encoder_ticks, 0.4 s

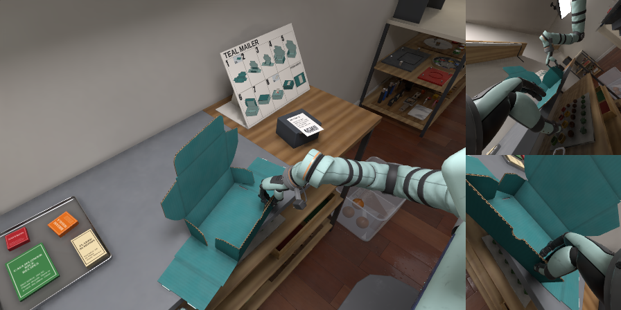R joints 43 36 -35 121 68 -115 83, 469 -105 903, -2 -1 -100, 97 25 -2, 3, tips 12 31 103, 17 49 103, 1 46 104. L joints -2 46 3 104 140 -70 -62, 394 266 855, 27 -59 -76, -31 69 -65, 58, tips 13 -4 105, 17 -75 106, 3 -74 105. Torso joints 235. Base. Camera 170 332 1575, 52 -51 -68, -70 -72 0
2543,2454,1649,3429,2818,742,2991,3,12,31,103,17,49,103,1,46,104,2026,2568,2079,3226,3636,1251,1347,58,13,-4,105,17,-75,106,3,-74,105,235,0,0,2048

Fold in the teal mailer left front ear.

2540,2452,1646,3422,2810,747,2987,0,12,58,89,17,41,101,5,33,96,2032,2496,2082,3133,3712,1179,1255,58,13,-4,105,17,-75,106,4,-75,105,234,0,0,2048
